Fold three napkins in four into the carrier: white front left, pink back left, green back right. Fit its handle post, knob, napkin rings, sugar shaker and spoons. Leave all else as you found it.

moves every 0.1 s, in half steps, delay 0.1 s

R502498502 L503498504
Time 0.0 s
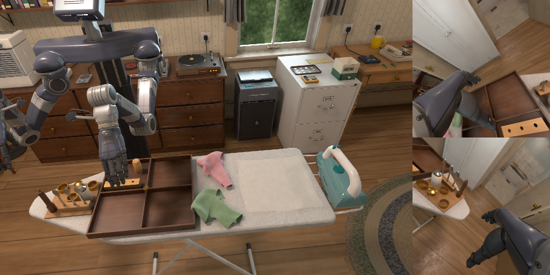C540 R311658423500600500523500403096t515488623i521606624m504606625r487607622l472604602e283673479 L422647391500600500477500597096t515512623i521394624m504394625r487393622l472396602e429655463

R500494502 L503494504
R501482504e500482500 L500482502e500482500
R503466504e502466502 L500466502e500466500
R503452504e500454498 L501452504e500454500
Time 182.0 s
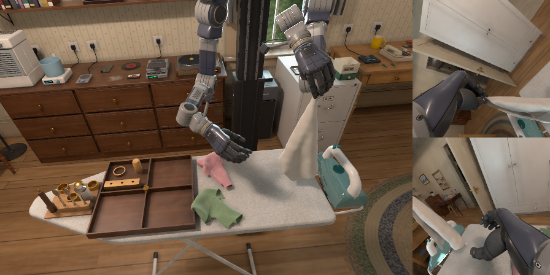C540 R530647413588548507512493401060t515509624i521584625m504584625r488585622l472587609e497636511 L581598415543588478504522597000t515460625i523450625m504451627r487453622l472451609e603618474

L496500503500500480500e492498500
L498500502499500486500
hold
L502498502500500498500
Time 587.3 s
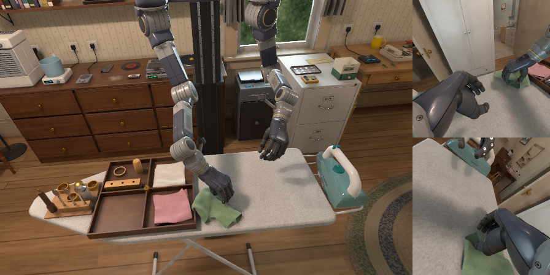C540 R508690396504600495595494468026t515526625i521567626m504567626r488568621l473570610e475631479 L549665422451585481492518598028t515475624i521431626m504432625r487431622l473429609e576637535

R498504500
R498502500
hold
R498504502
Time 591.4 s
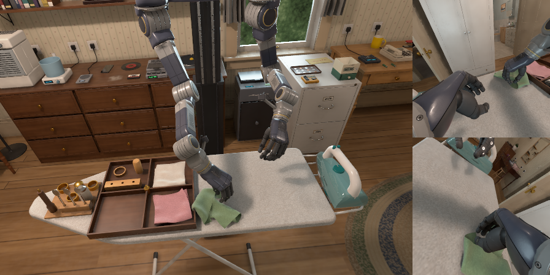C540 R508688396499600498595500468008t515535624i521558626m504558625r487558622l472560609e476629478 L549664422451585481492518598028t515475624i521431626m504432625r487431622l473429609e576636535

hold
hold
R496494503500504500500t500495500i500505500m500505500r500505500l500504500
R496490503498510500500t500487500i500513500m500513500r500512500l500510500
R495488505498516500500r500512500l500510500
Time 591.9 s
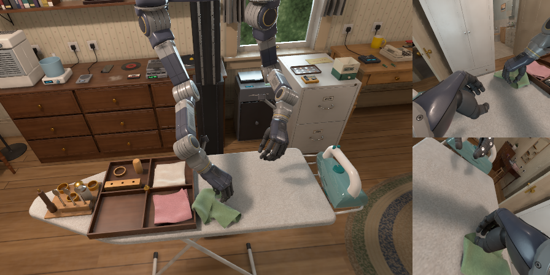C540 R508688396499600498594500467009t515535624i521559625m504559625r487560622l472562609e476629479 L549665422451585481492518598028t515475624i521431626m504432625r487431622l473429609e576636535

R495484505498520498500l500509500
R495482505498522498500
R495484505498522500500
R495486505496522501500
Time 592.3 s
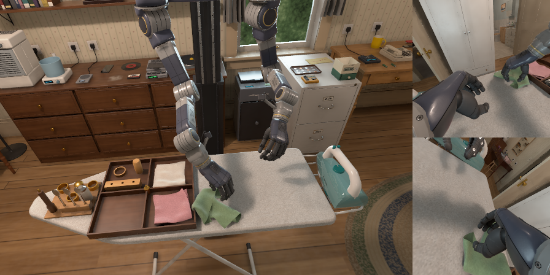C540 R507685397499600496589499454033t515523624i521571625m504571625r487572622l472573609e476632484 L549665422451585481492518598028t515475624i521431626m504432625r487431622l473429609e576636535

R495488505496522501500
R495490505498520500500
R495492503498520500500
R495496503498522500500
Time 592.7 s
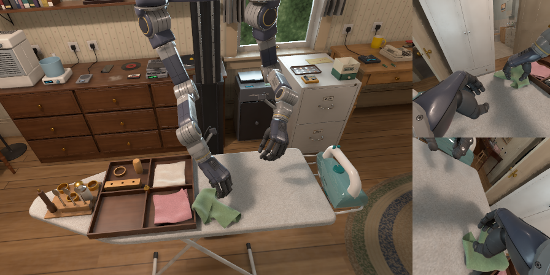C540 R507682397498600494580499440034t515522624i521571625m504572625r487572622l472574609e476634489 L549665422451585481492518598028t515475624i521431626m504432625r487431622l473429609e576636535

R495498505498522500500
R495500505496522501500
R493500505496522501500
R493498505498522500500
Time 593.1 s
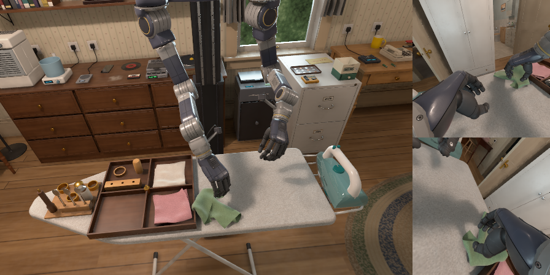C540 R506682398496600493568498427034t515522624i521571625m504572625r487572622l472574609e474636494 L549665422451585481492518598028t515475624i521431626m504432625r487431622l473429609e576636535

R495500505498522500500
R495500505498522500500
R493500505498522500500e505502515
R491500506496522501500e507502515
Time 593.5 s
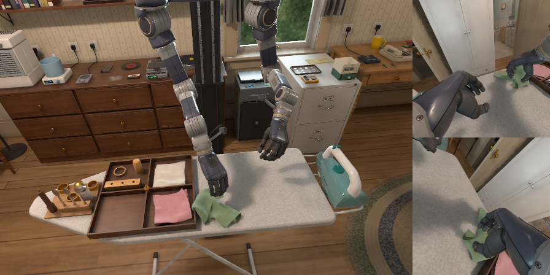C540 R504682398495600492555497417034t515522624i521571625m504572625r487572622l472574609e474637498 L549665422451585481492518598028t515475624i521431626m504432625r487431622l473429609e576636535

R493498505496520501500
R493500505498520500500
R493500504498522500500
R493500504498522500500
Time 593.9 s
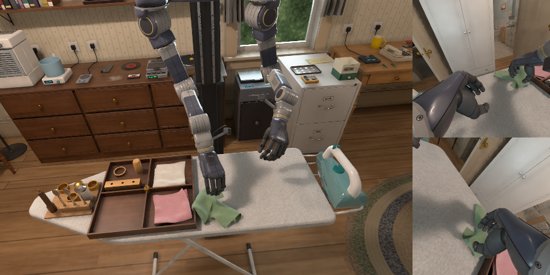C540 R503682399493599491541495409034t515522624i521571625m504572625r487572622l472574609e474637501 L549665422451585481492518598028t515475624i521431626m504432625r487431622l473429609e576637535

R493500505498522502500
R495500505496522503500
R495500505496522501500
R493502505498522500500
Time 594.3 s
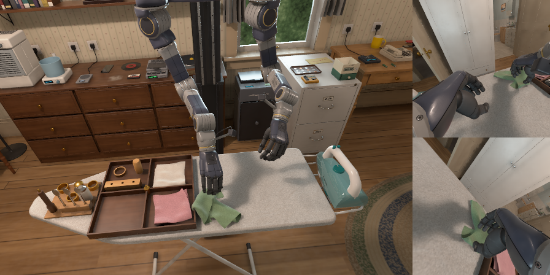C540 R502683399490599491525493403034t515522624i521571625m504572625r487572622l472574609e475637503 L549665422451585481492518598028t515475624i521431626m504432625r487431622l473429609e576637535

R495502503498522500500
R496502503498522500500
R496502503498522500500
R496502503496522501500
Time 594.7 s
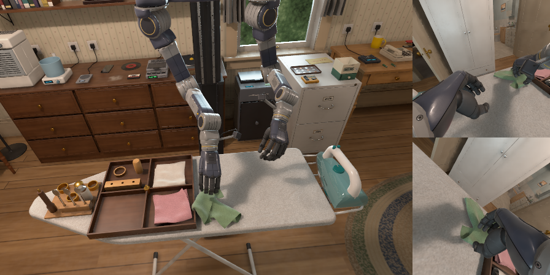C540 R501683400489599491508492401034t515522624i521571625m504572625r487572622l472574609e477637504 L549665422451585481492518598028t515475624i521431626m504432625r487431622l473429609e576637535

R496502503496520501500
R496510503498516500500
R498522502500510500500
R498530502500506500500
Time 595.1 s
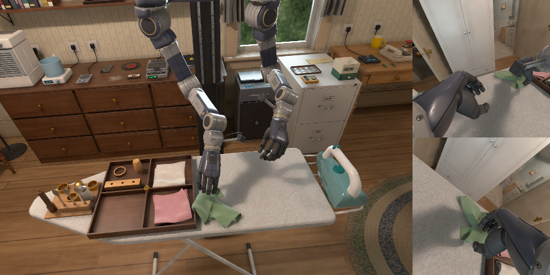C540 R500685400487599491493490401034t515522624i521571625m504572625r487572622l472574609e479636504 L549665422451585481492518598028t515475624i521431626m504432625r487431622l473429609e576637535

R498532502
R498520502
R496506503
hold
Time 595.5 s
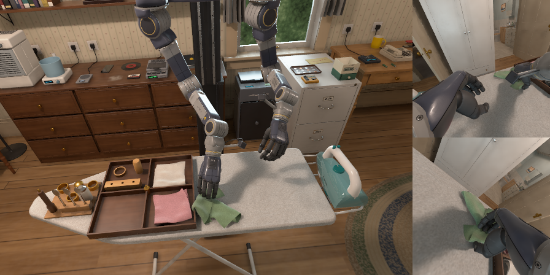C540 R500691400487599491490490401034t515522624i521571625m504572625r487572622l472574609e479636504 L549665422451585481492518598028t515475624i521431626m504432625r487431622l473429609e576637535

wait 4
R496500501
hold
Ri500501500
hold
Ri500501501
Rt500504500i500497500m500495500r500494500l500495500
Ri500496500
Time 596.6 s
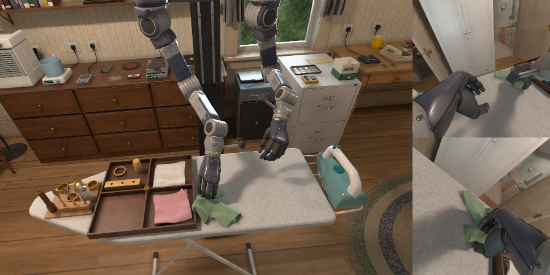C540 R500691400487599491490490401034t515522624i521571625m504572625r487572622l472574609e479636504 L549665422451585481492518598028t515475624i521431626m504432625r487431622l473429609e576637535

R498502502i500495500m500495500l500495500
Rt500503500i500496500m500495500r500494500l500495500
R498502502t500503500i500496500m500495500r500494500l500495500
Rt500503500i500495500m500495500r500494500l500495500
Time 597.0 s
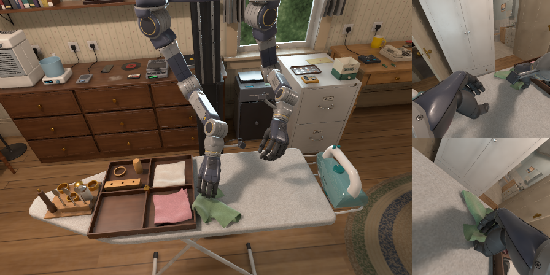C540 R500691400487599491490490401025t515526624i521566625m504566625r487565622l472568609e479636504 L549665422451585481492518598028t515475624i521431626m504432625r487431622l473429609e576637535

Rt500504500i500495500m500495500r500494500l500495500
Rt500504500i500495500m500495500r500494500l500495500
Rt500505500i500495500m500495500r500494500l500495500
Rt500505500i500495500m500495500r500494499l501495500
